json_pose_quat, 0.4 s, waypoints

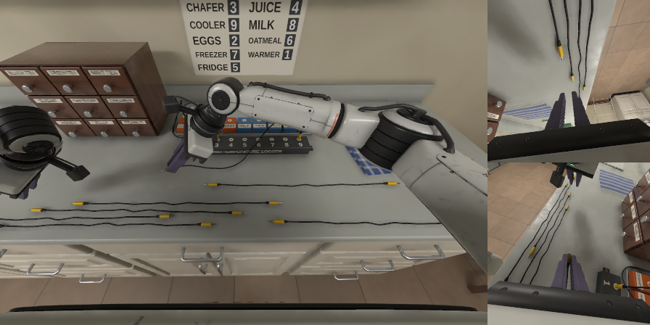R 448 196 78, -5 64 -77, 98 19 9, 8. L 369 535 85, -1 71 -71, -100 -1 0, 17. Base. Head 0 50. Camera 147 0 451, 64 0 -77, 0 -100 0
{"right": {"position": [0.448, 0.196, 0.078], "rotation": [0.232, -0.588, -0.734, -0.247], "gripper": 0.008}, "left": {"position": [0.369, 0.535, 0.085], "rotation": [0.269, -0.657, 0.649, 0.272], "gripper": 0.017}, "base": [0.000, 0.000, 0.000], "head": [-0.001, 0.873]}

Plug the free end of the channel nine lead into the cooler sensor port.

{"right": {"position": [0.472, 0.098, 0.146], "rotation": [0.085, -0.469, -0.854, -0.208], "gripper": 0.000}, "left": {"position": [0.369, 0.534, 0.085]}}
